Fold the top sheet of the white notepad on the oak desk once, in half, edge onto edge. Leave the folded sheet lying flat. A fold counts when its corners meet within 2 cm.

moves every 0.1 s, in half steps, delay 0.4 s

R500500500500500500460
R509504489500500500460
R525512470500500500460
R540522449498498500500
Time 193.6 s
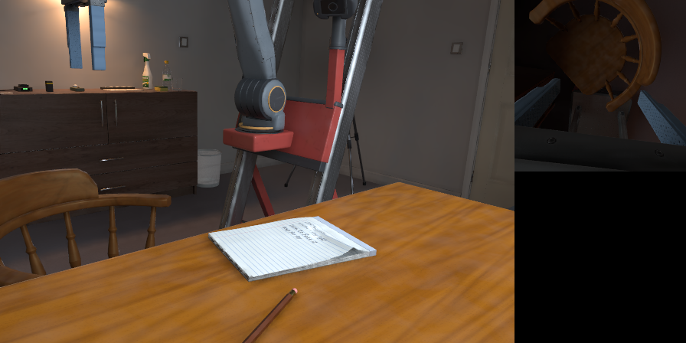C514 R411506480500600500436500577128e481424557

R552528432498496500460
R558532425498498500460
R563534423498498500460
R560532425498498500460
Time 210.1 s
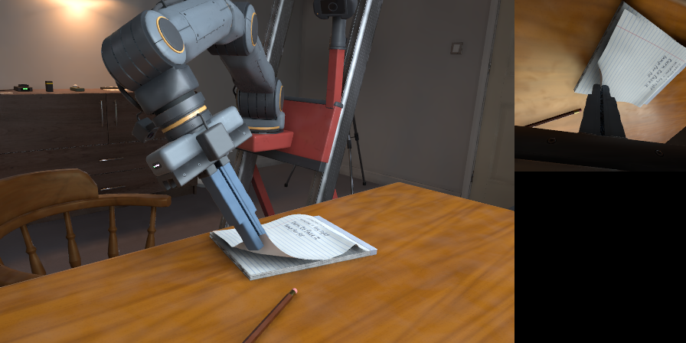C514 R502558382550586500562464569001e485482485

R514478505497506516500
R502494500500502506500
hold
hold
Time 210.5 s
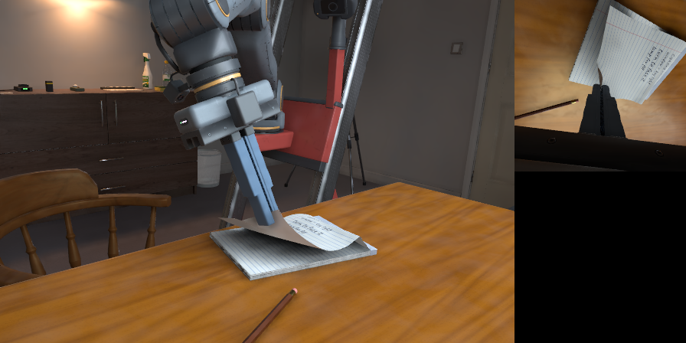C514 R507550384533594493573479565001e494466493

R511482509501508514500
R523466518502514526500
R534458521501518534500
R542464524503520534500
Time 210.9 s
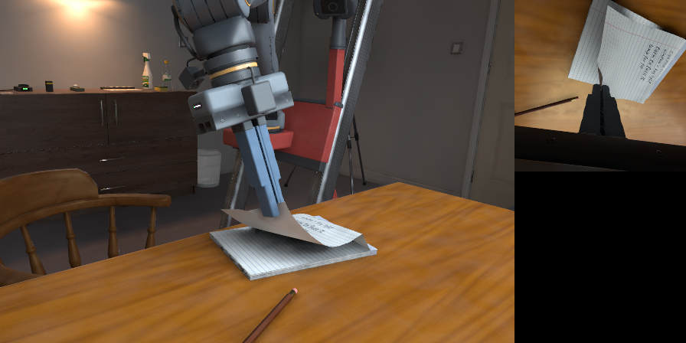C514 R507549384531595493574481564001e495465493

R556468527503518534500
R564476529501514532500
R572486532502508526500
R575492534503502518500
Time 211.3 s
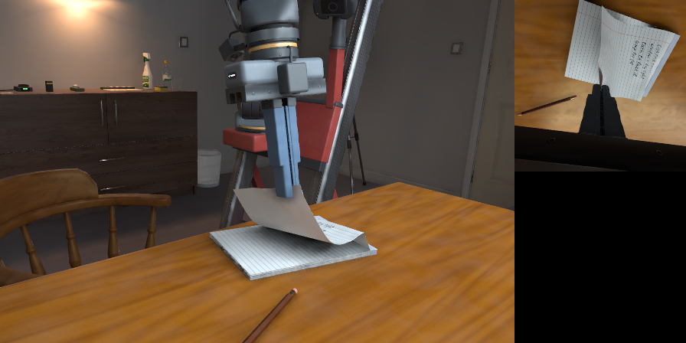C514 R513542388511599492583496555001e502458498

R579502537503496508500
R581504541504494500500
R581506541505494492500
R581508539507494489500
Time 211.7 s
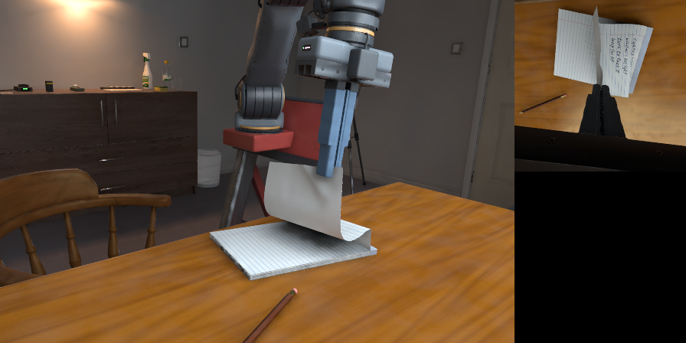C514 R527538394488599493587514548001e515454502

R581514539507496487500
R579520539507496487500
R573524536505496490500
R569532534503496492500
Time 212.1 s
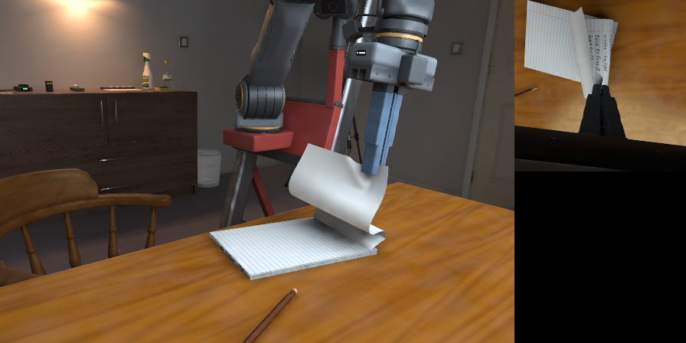C514 R545539403489599495585512552001e523452506

R560538529502498494500
R550540526502498496500
R539542519500496496500
R529540514500496498500
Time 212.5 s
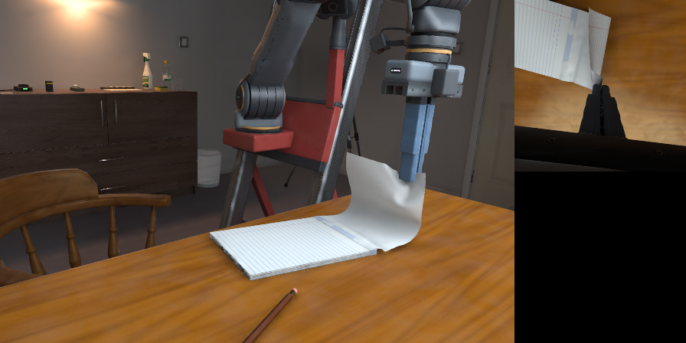C514 R562544411497600499584503555001e528451509

R519532510
R513524507500500500540
R506512502498500500540
R502506500500500500540
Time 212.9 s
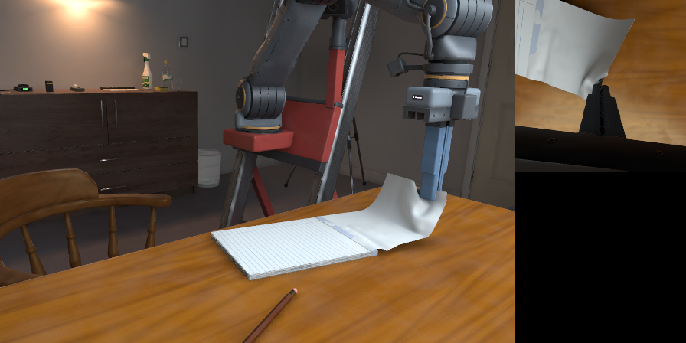C514 R572553416500600500582500557001e532452510

R498500500500500498540
R498500500500500498540
R500498500500500500540
R500500500500500500528
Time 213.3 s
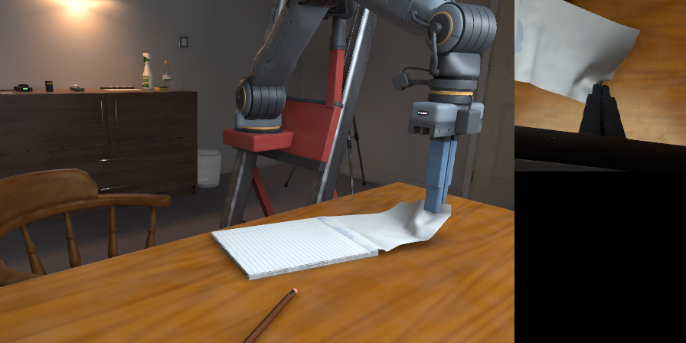C514 R574557418499600500582501557001e534453509

hold
hold
hold
R500496500500496500520
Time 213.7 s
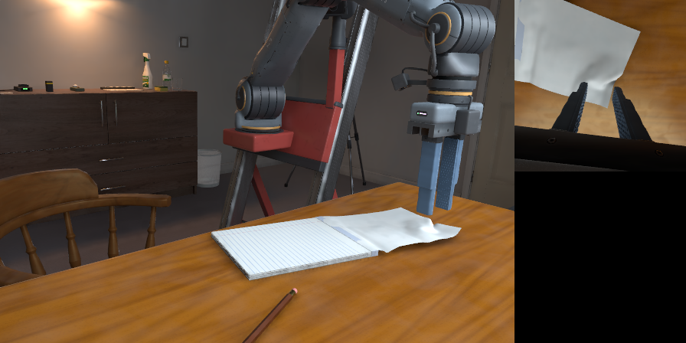C514 R574557417500600500582500557041e534453509

R496488504500484500500
R489478509500468500515
R481478510500448502500
R477484510500434502500
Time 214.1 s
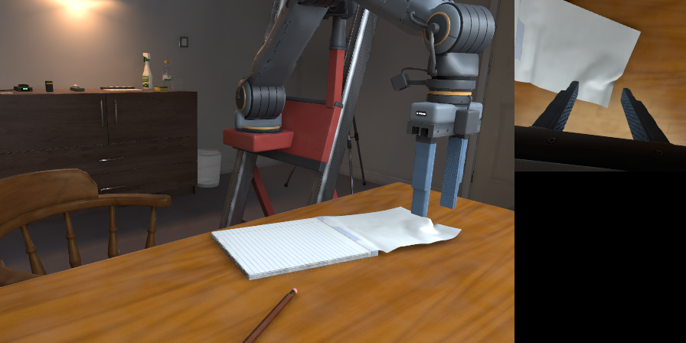C514 R574557417500600500582500557079e534453509

R475492510500428500500
R471498510500426500500
R467506507500428500500
R467508507500428500500
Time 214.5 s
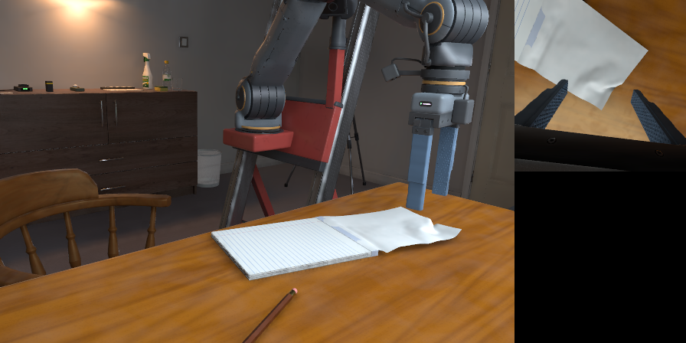C514 R571553419499600500555500583104e532449512

R469512506502428500500
R472514504502434500500
R476512504500444500500
R482508504498454500500
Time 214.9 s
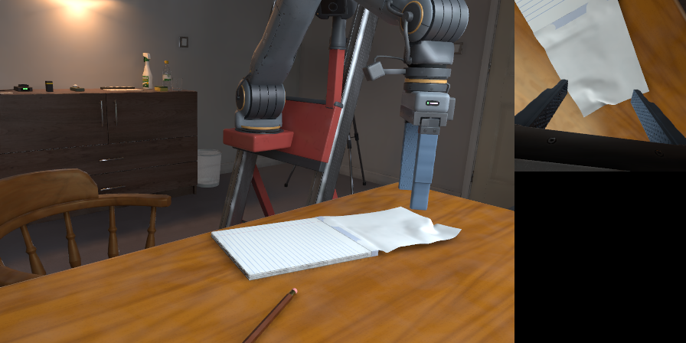C514 R564554421500600500502500600104e528446514

R490504501500474502500
R498502500
R502500500500500500500
hold
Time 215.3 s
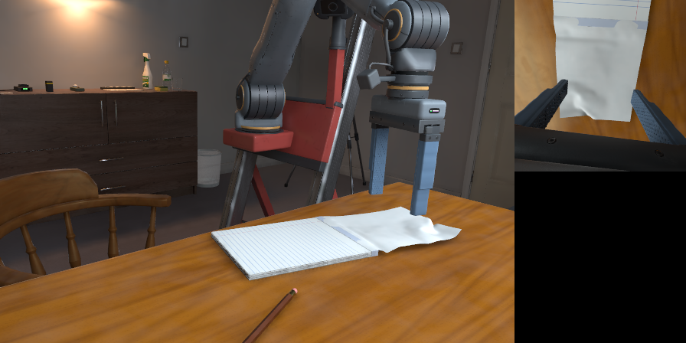C514 R559556422500600500463500593104e526446514

R498502500
R497518492500502500500
R493534485500504500500
R495538488500506500500
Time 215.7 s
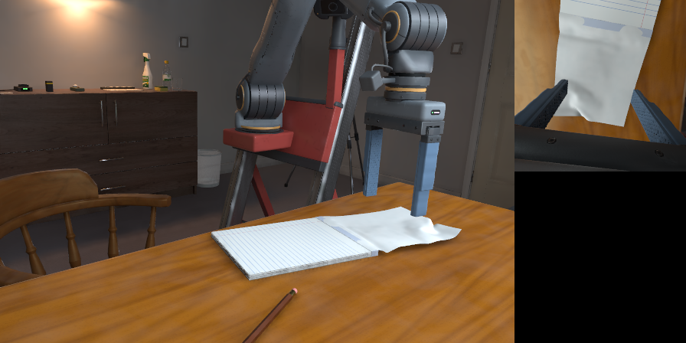C514 R558557422500600500456500590104e526445514

R497532492
R498524496498502500500
R498520498
hold
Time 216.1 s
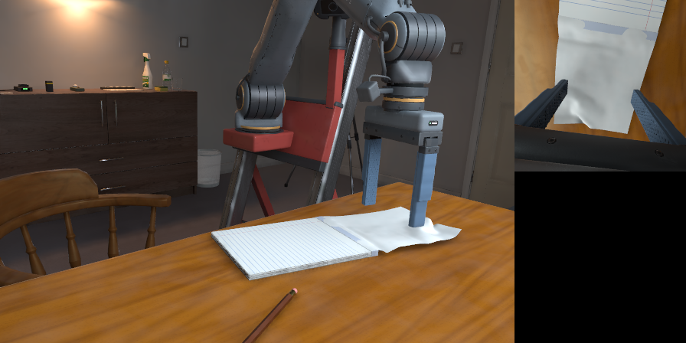C514 R557562420500600500458500591104e526447512

hold
hold
R500502498
R500504498500502498500
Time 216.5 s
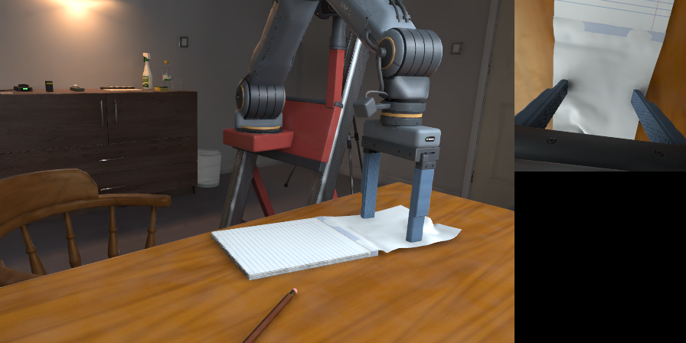C514 R557567419500600500460500591104e527449510

hold
R500504500500500500497
R500504500500500500496
R500504500500500500490
R500504500498500500505
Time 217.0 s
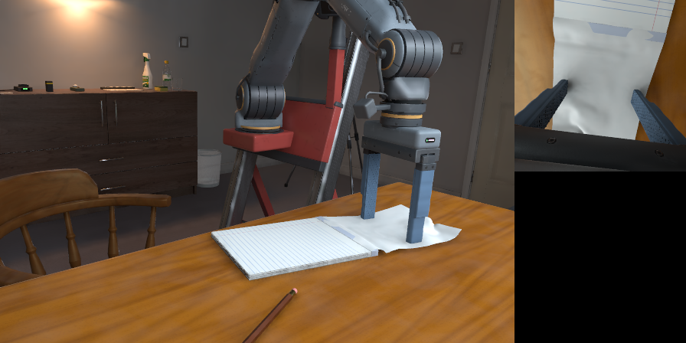C514 R557567419500600500460500592104e526450509

R500504500498500500509
hold
hold
R500504502
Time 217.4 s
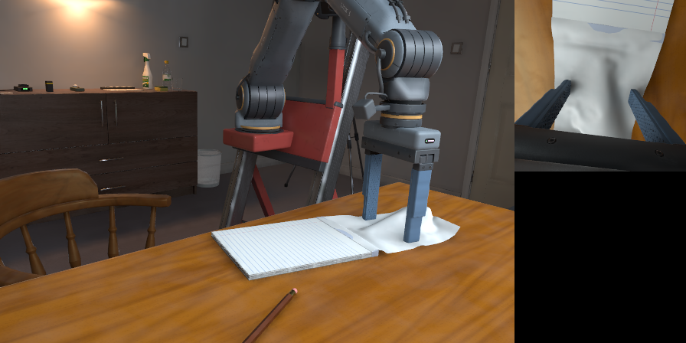C514 R557567419500600501460499592095e527450509

R500502500
hold
hold
R492502497
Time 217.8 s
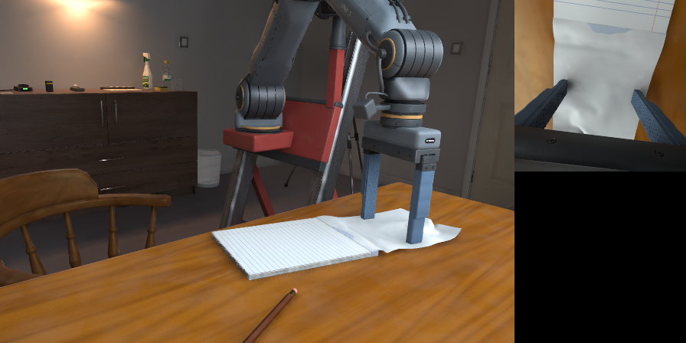C514 R557567419500600500460500592104e527450509

R483502493500498500500
R475502490
R473502488
R471502488
R469502487
R469498487
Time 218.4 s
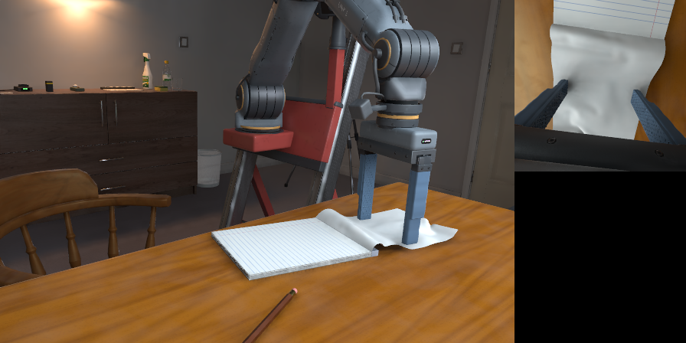C514 R555567418500600501460499591104e526450509

R471492486
R469484485
R467478485498498500500
R461476483
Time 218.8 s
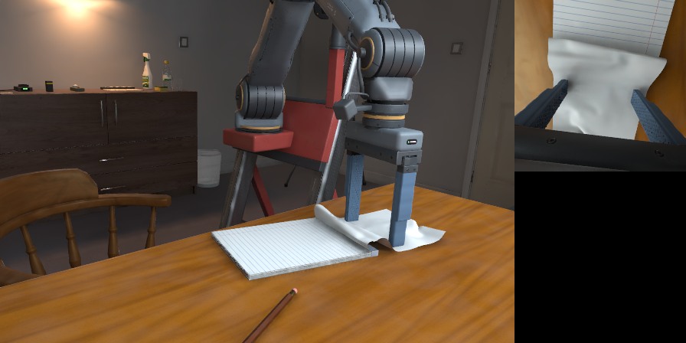C514 R547567415500600501460499591104e522451507

R453478480
R448484476
R444488475500498500500
R444490475
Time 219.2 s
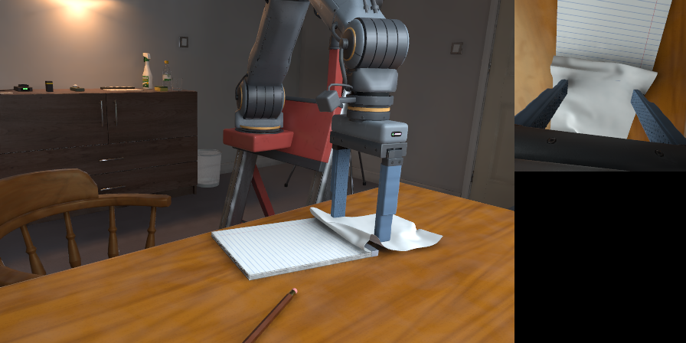C514 R541563412500600500459500591104e520450507

R446492475
R450496476
R457496480
R469496485
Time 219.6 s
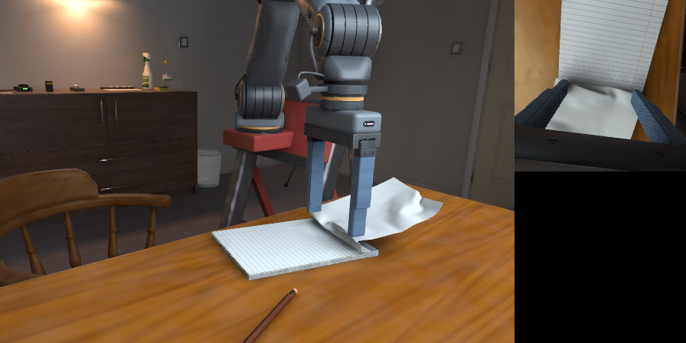C514 R528559406501600500458500591104e513452504

R479500490
R488500495
hold
hold
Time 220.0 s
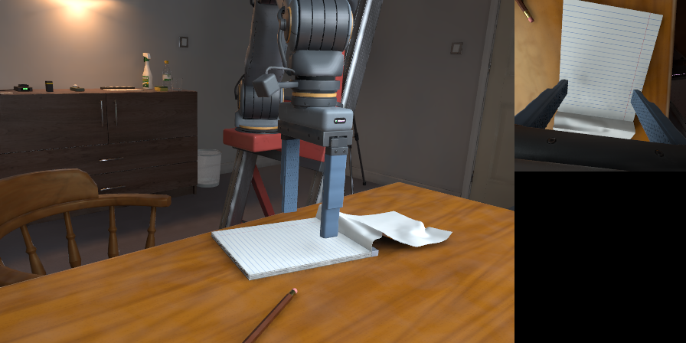C514 R519558402501600500458500591104e509454502

hold
R519490508500502500524
R541480517
R562478527500502500500
R578484533500504500500
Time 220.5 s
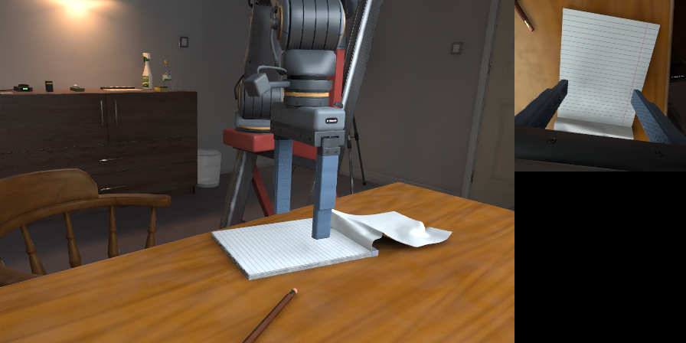C514 R517559401500600500458500591104e509455501

R587494535500504500500
R589506535502504500500
R585518535502504500500
R577528534500504500500
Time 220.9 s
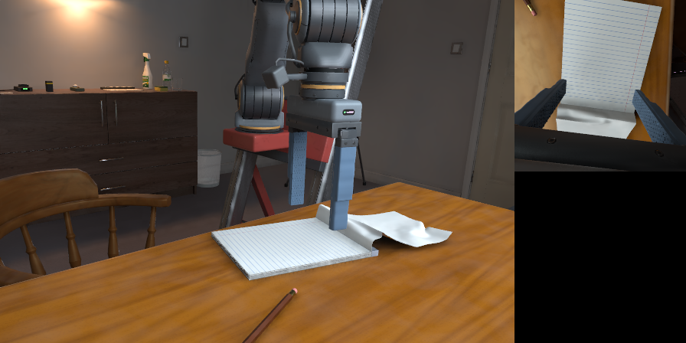C514 R527555405500600500460500592128e514450506

R562534529
R547536520
R529532512
R517526507
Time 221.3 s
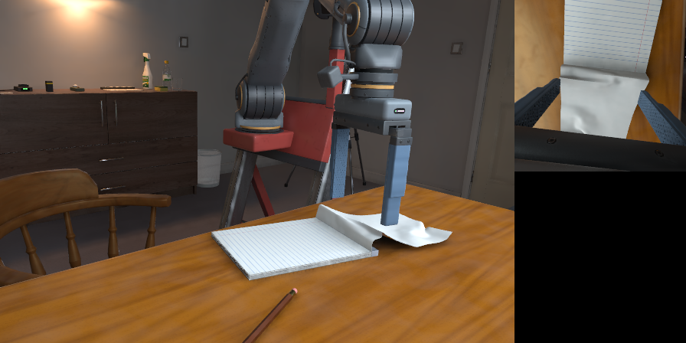C514 R546557413499600500463500593128e522449509

R508518505
R504514502
R506506502
R513502507502498500500
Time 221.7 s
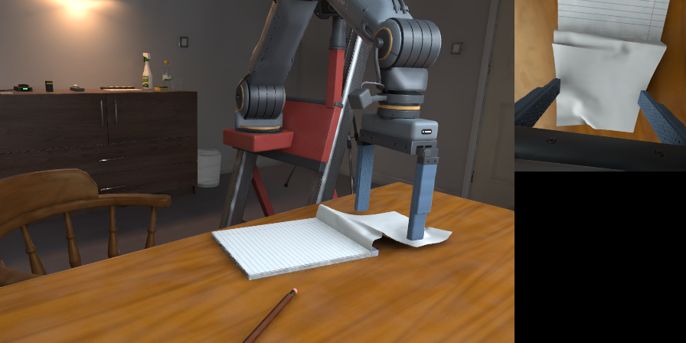C514 R555565417499600500463500593128e526450509

R519502512500494500500
R521502516500494500500
R521502516500494500500
R519502514500494498500
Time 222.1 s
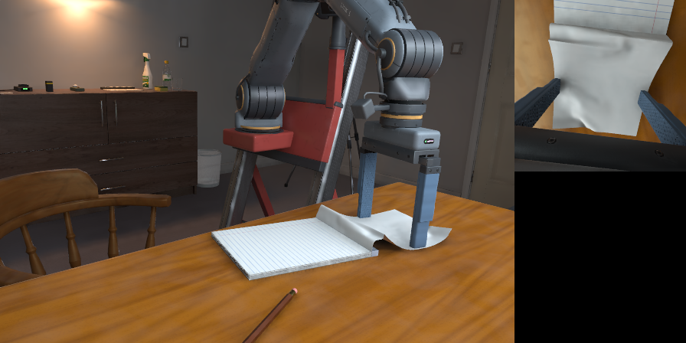C514 R557567418500600500463500593128e527451508

R511502509
R504502502
hold
hold
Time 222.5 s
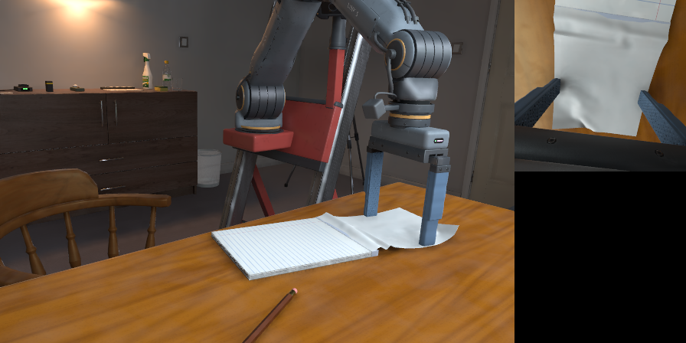C514 R561567421499600500459500591128e528450510

R500490500
R500480500498498500500
R496470500498484500500
R494470500500464500484
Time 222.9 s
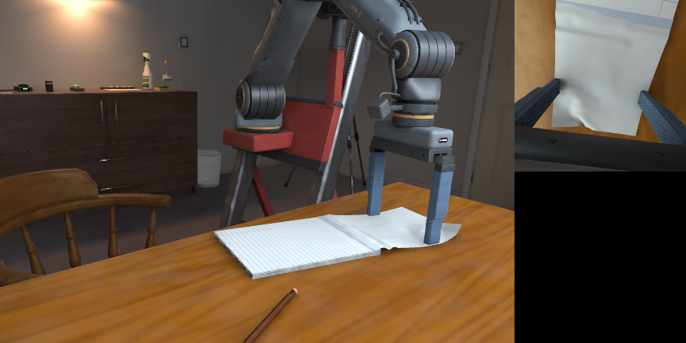C514 R562567422500600501458499591128e529450510

R490474497500444500500
R490480497500430500468
R488486497500420502500
R488492495500416502464
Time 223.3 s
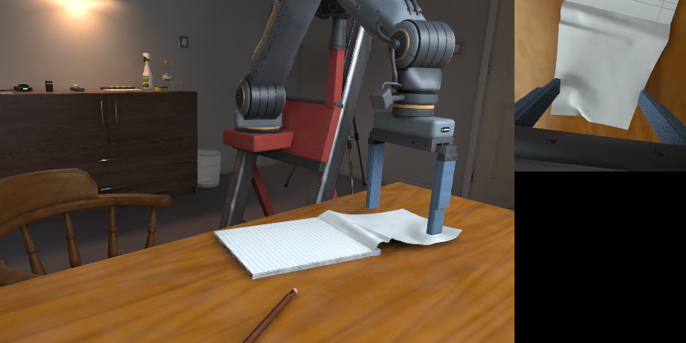C514 R562561421500600500446500584128e528448512

R490496495500414500500
R490498497500414500500
R490500497500420500500
R492504497500426502500
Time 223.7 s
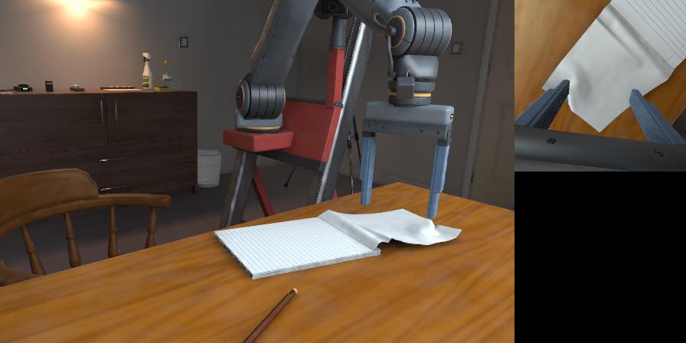C514 R560558421500600500412500547088e527447513

R494506500500438502500
R496504500500452500500
R498502498500474500500
hold
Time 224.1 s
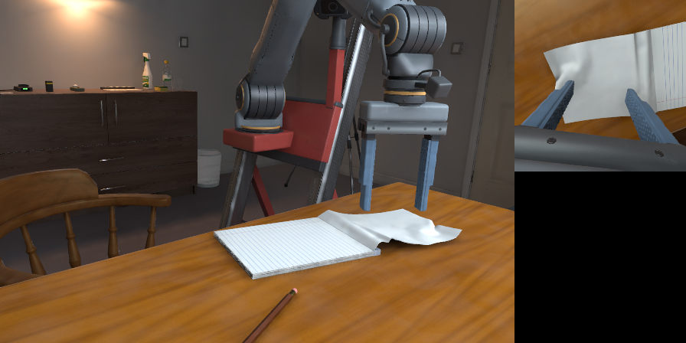C514 R558558420500600500401500486084e526447512

hold
hold
R498514496500504500500
R495528494500508500500
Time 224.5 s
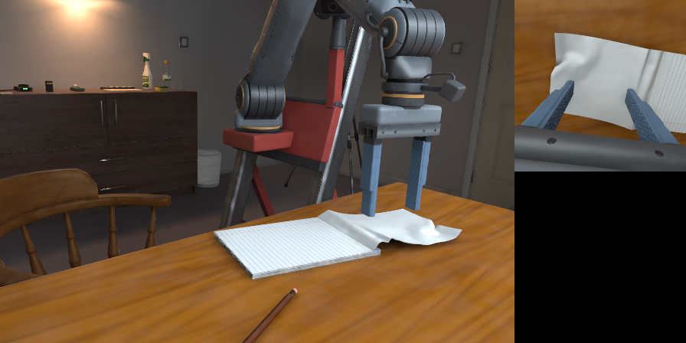C514 R557559420500600500409500458084e526447512

R497532494500508498500
R500524496
R502520498498502500500
R502514500
hold
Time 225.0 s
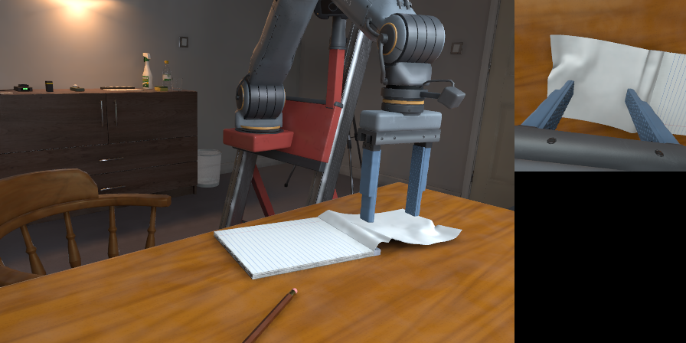C514 R557563419500600500408500462084e526449510

hold
hold
R500504500
R500506500500500500492
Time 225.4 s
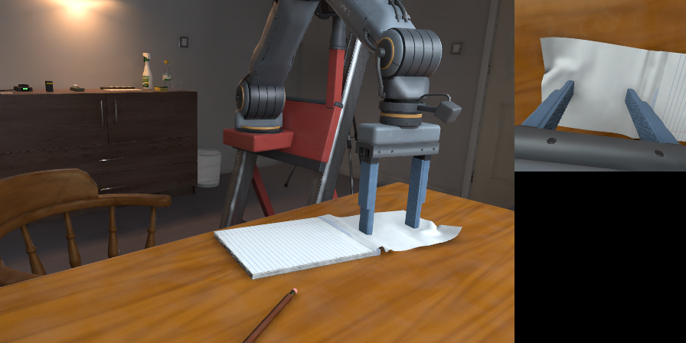C514 R557567418500600499407500463084e526450509

hold
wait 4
R500506502500500500494
hold
R498506500
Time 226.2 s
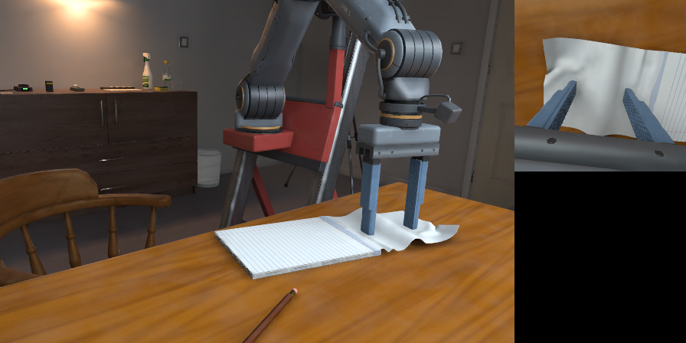C514 R557567418500600499407500463077e526450509

R496506500
R494506498
hold
hold
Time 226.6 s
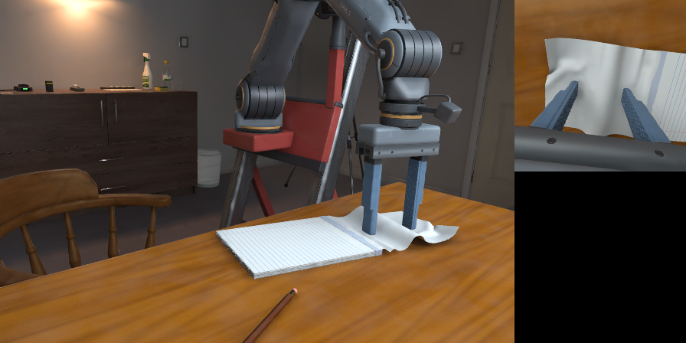C514 R557567418500600499407500463071e526450509

hold
R494504500500500500490
R490502497500500500490
R490498497500500500490
